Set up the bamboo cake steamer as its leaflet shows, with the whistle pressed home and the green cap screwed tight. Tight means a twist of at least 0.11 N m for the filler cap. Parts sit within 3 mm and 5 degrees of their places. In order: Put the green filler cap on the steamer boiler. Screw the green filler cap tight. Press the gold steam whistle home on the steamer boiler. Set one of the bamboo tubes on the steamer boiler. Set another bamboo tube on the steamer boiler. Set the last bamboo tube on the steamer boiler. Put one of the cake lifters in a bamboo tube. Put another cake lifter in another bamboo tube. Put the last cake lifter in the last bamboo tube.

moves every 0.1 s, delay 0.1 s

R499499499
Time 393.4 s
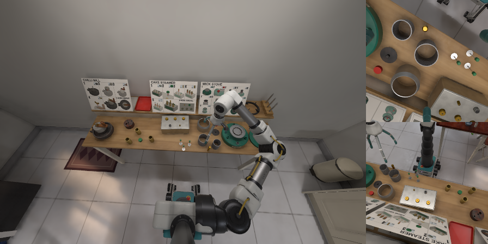C558 R548697348499600499400499505175t500404700i583548700m417548700e614661302

B502503500
B506510500
B512521500
B517531501
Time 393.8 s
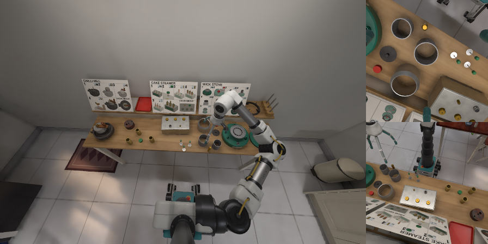C558 R547697348499600499400499505175t500404700i583548700m417548700e612661302

B522540501
B527547501
R496498499 B530552501
B531554501
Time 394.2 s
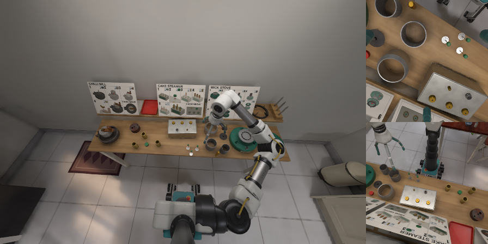C558 R545697348499600499400499505175t500404700i583548700m417548700e612661302

B532555501
B532555501
B531553501
B528548501
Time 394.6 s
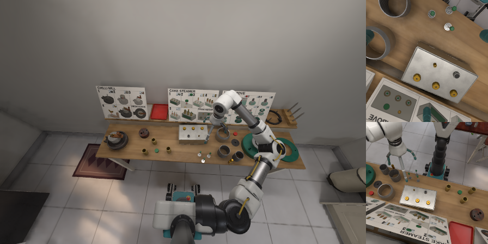C558 R548697348499600499400500505175t500404700i583548700m417548700e616661301

B525542501
B520535501
B515526500
B509515500
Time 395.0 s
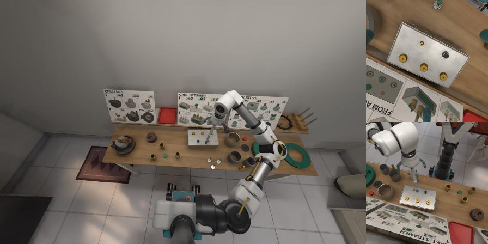C558 R550697348500600499400500505175t500404700i583548700m417548700e618661300

B504506500
hold
hold
hold
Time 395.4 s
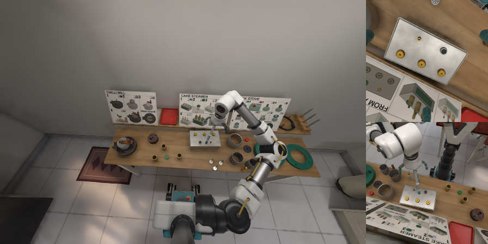C558 R550697348499600499400499505175t500404700i583548700m417548700e616661301

hold
hold
hold
hold
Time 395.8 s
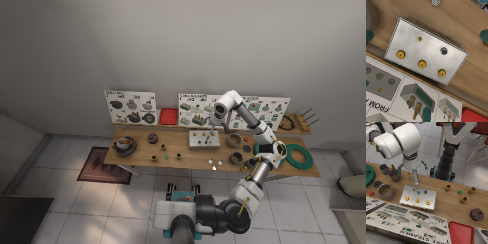C558 R549697348499600499400499505175t500404700i583548700m417548700e614661302

hold
hold
R495499498500497500500t500503500i497499500m503499500
R490498496500493500500t500509500i492496500m508496500e500495500
R483499495500488500500t500512500i490494500m510494500e498489502
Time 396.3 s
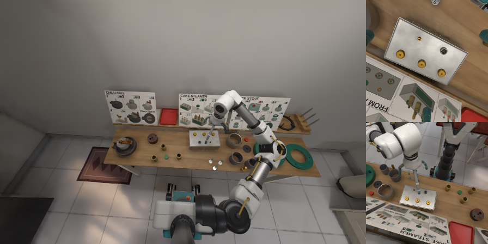C558 R548697348499600499400499504175t500405700i582548700m418548700e614661302

R477499494500485500500t500511500i491494500m509494500e496485503
R472501493500481500500t500511500i491494500m509494500e493484506
R468501491500479500500t500511500i491495500m509495500e491483507
R467503490500477500500t500511500i491495500m510495500e490484507
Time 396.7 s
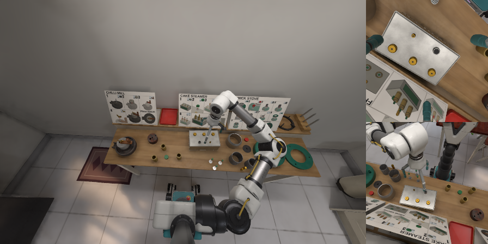C558 R542697347499600499401499488147t500420700i570540700m430540700e612657304

R466502489500477500500t500511500i490495500m510495500e489483507
R465502488500476500500t500511500i490495500m510494500e488482508
R465503487500476500500t500511500i490494500m509494500e487482509
R466502489500476500500t500511500i490494500m510494500e486483509
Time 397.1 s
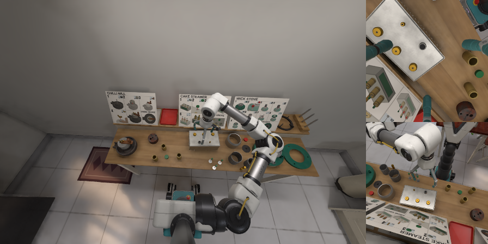C558 R530701344500600499409500459114t500437700i555532700m445532700e606651310

R466501490500477501500t500511500i490494500m510494500
R466501490500477501500t500511500i490494500m510494500
R466503491500477501500t500512500i490494500m510494500
R466504492500476500500t500512500i490494500m510494500
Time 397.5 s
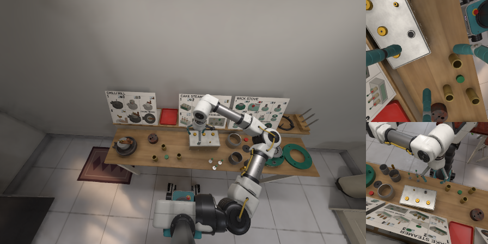C558 R520701341500600499421499439089t500450700i544526700m456525700e601648313

R466505491500476500500t500512500i490494500m511494500
R467506489500476500500t500503499i496498499m504498499
R467507488500477500500t500513497i484491496m516491496
R468507489500477500500t500503500i497498500m503498500
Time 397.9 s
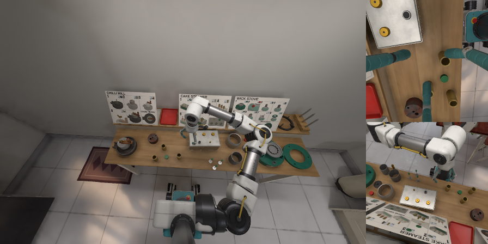C558 R510703338501600499440499420061t500464700i533519700m468518700e593648318

R467508491500477500500t500507499i492495499m508495499
R468508491500476501500t500496502i504502502m495503502
R468509491501476501500t500497501i503502501m497502501
R468509490501476501500
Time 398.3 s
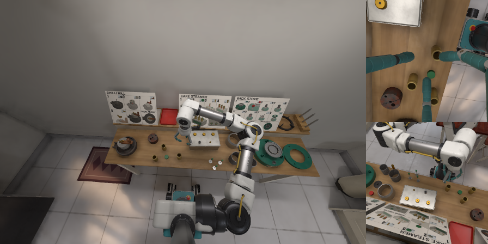C558 R499706335501600499464499407045t500470699i525514698m475514698e584650322

R468510490500477500500
R468511490500477500500
R469513490500477500500
R469514490500476500500
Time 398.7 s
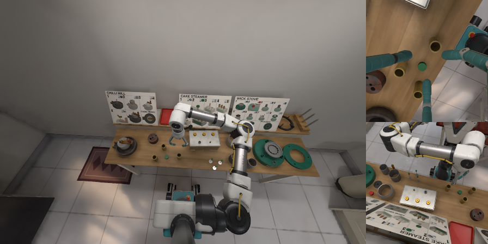C558 R489709332501600499490499400054t500467700i529517699m472516699e576652325

R470516489500476500500
R471517489500476500500
R472518490500477500500
R474519492501477501500
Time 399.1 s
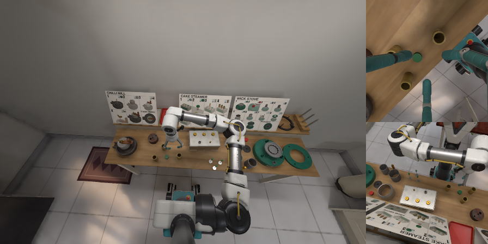C558 R479714329501600499518499402054t500467700i529517699m472516699e567654328

R476521493501477501500
R478523493500476501500
R479525493500476500500
R480526494500476500500
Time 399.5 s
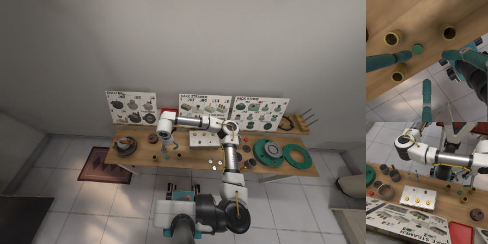C558 R471722327501600500543499410054t500467700i529517699m472516699e560658329

R482528495500477500500
R484530495500477500500
R486531496501477500500
R488532496501476501500
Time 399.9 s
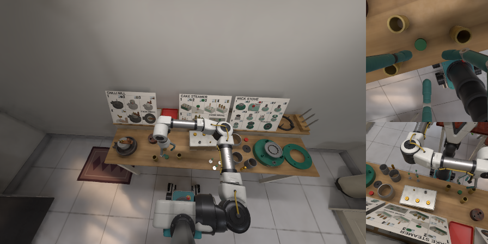C558 R466731325501600500566499425054t500467700i529517699m472516699e554663330

R491532495500476500500
R494529496500478500500
R496526497500480500500
R497521499500484501500
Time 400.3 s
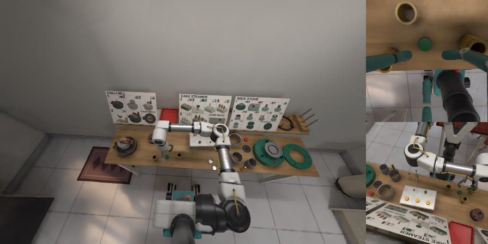C558 R463742324501600500584499445054t500467700i529517699m472516699e551669330

R498516498500488501500
R499510499500492500500
hold
R499501499
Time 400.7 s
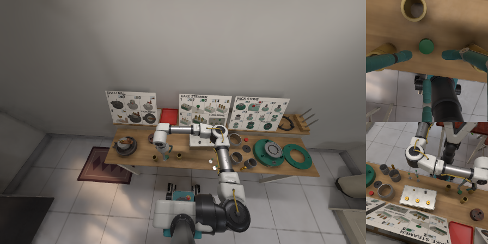C558 R462748323501600500591499459054t500467700i529517699m472516699e551672329

hold
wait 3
R498498499
R497498498
hold
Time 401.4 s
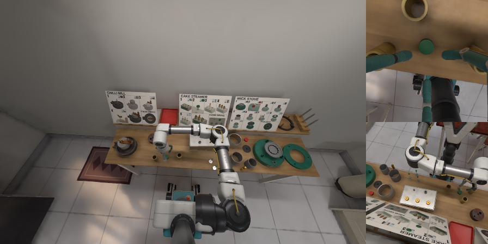C558 R462748324501600500592499461054t500467700i529517699m472516699e551672329

R498499499
hold
hold
R499503500t500502500i498499500m502499500
R498507501t500508498i491495498m509495498
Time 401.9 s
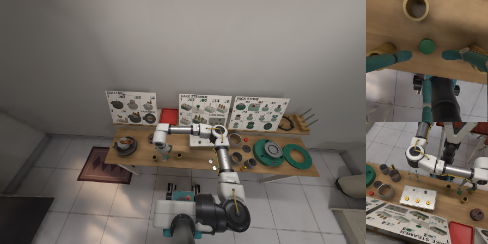C558 R462748323501600500592499461054t500467700i529517699m472516699e551672329

R498513502t500502500i498499500m502499500
R498517503t500507498i491495498m509495498
R499522502501501500500t500498501i503502501m497502501
R499525501
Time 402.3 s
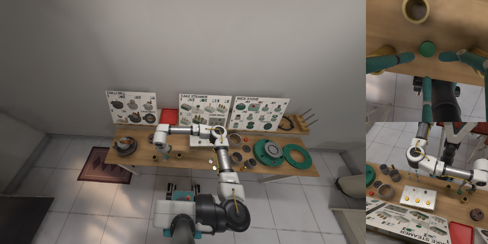C558 R461752324501600500592499461042t500472699i523514699m477513699e550674329

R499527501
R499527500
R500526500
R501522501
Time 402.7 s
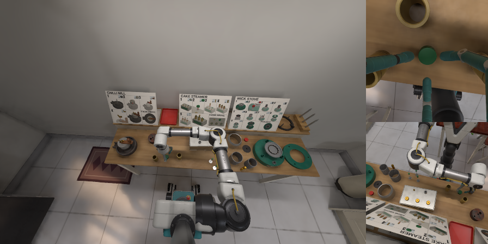C558 R462761325501600501592499460047t500470700i526515699m474515699e550678328

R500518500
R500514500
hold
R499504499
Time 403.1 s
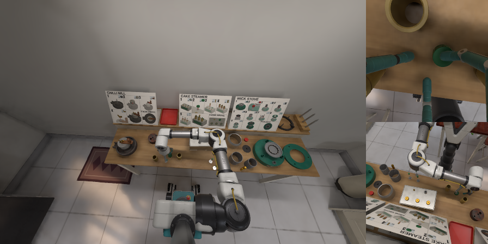C558 R462767325501600501592499460047t500470700i526515699m474515699e550682328

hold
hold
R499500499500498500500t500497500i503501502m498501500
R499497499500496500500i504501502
